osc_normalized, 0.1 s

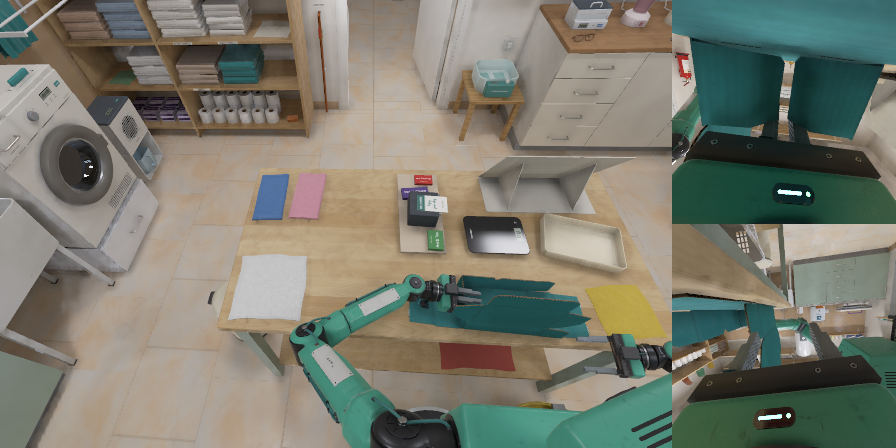R 361 -331 936, 8 95 -31, -100 5 -8, 71. L 514 -44 954, -5 -99 -13, 100 -6 6, 14. Base. Camera 52 326 1988, 58 8 -81, 7 -100 -5

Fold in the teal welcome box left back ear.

[-0.009, 0.093, -0.024, 0.022, 0.036, -0.072, -0.30, 0.000, 0.000, 0.000, 0.000, 0.000, 0.000, 0.70, 0.000, 0.000, 0.000]
